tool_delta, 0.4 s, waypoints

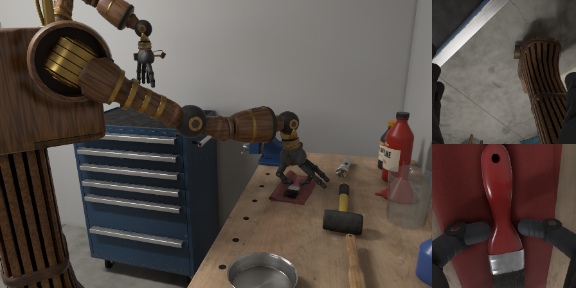R 273 525 1164, 18 98 1, 89 -15 -43, 26, tips 0 -22 128, 23 101 131, 0 21 131, -23 99 132. L -318 207 1634, 0 100 0, 45 0 -89, 126, tips 0 76 145, 23 -74 147, 0 -74 147, -23 -74 147. Camera 534, -1 30 95, 100 3 0

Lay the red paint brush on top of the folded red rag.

R503504467500500500533t500484508i500502498m500517508r500503497 L500500500
